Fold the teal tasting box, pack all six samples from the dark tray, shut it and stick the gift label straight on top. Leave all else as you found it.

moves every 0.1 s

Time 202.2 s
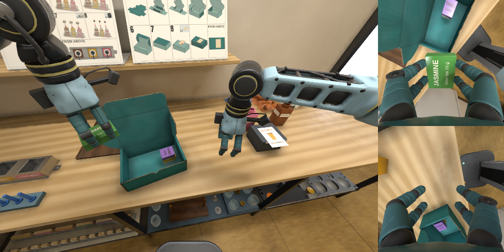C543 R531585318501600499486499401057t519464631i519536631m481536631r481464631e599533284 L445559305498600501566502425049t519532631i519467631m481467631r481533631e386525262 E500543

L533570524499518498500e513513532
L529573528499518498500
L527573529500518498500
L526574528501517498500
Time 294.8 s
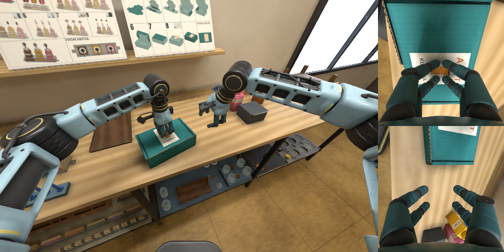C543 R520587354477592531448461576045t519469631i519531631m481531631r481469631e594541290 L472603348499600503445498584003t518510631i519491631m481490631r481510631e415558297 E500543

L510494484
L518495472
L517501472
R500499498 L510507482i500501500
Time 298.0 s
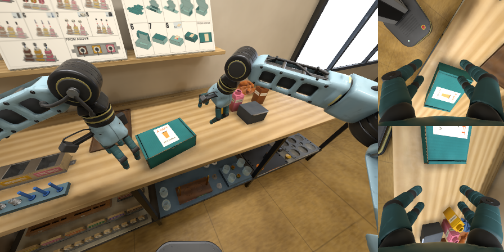C543 R520579354477592531448461576069t519457631i519542631m481542631r481457631e593538290 L449581305500600500420500560069t518543631i519457631m481457631r481543631e384549272 E500543

hold
hold
hold
hold
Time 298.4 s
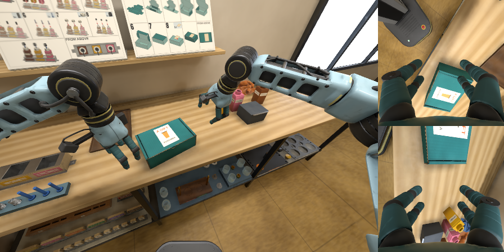C543 R520579354477592531448461576069t519457631i519542631m481542631r481457631e593538290 L449581305500600500420500560069t518543631i519457631m481457631r481543631e384549272 E500543

hold
hold
hold
hold
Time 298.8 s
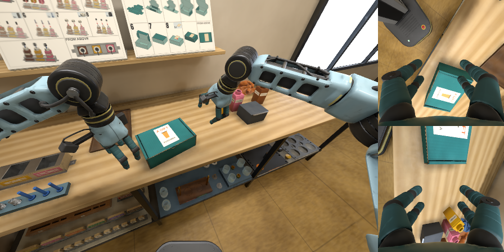C543 R520579354477592531448461576069t519457631i519542631m481542631r481457631e593538290 L449581305500600500420500560069t518543631i519457631m481457631r481543631e384549272 E500543

done
